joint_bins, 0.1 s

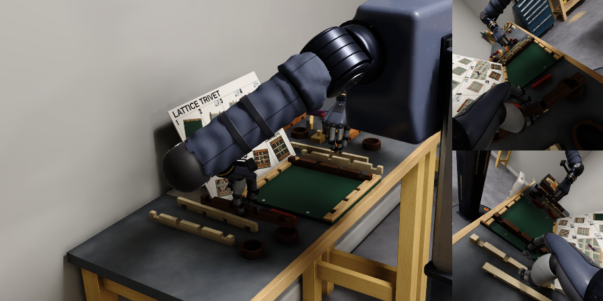R joints 19 36 -8 71 73 -97 -101, 453 -353 63, 0 0 -100, -14 99 0, 25, tips 15 26 124, 23 67 125, 7 67 125, -10 40 66, -21 39 60. L joints 42 50 -75 105 78 -43 -39, 409 129 74, 1 0 -100, -14 99 0, 13, tips 15 -33 124, 24 -61 125, 7 -61 125, -10 -42 56, -22 -42 51. Torso joints 885. Base. Camera -624 1194 866, 66 -64 -39, -72 -70 -6

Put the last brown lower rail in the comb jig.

128 128 128 128 128 128 128 67 128 128 128 128 128 128 128 128 128 128 128 128 128 128 128 126 127 127 134 118 128 138 0 128 128 128 128 128 128 128 128 128 128 128 128 128 128 128 128 128 128 128
